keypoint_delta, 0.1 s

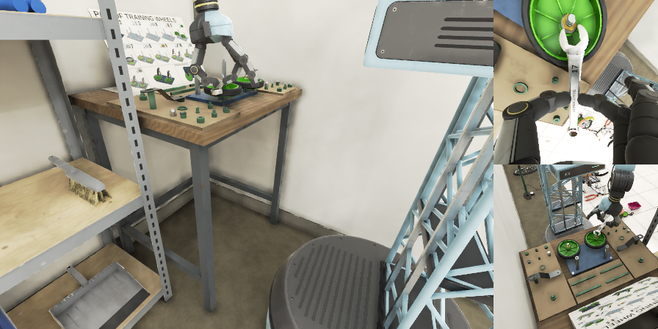R -67 129 702, 19 98 -3, 98 -19 -4, 9, tips 0 -20 159, 30 95 176, 0 13 160, -30 95 176. Base. Camera 1012, 2 49 87, 100 -3 0

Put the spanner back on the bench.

R513505499485499502467506503t500508496i500500500m500487492r500501500
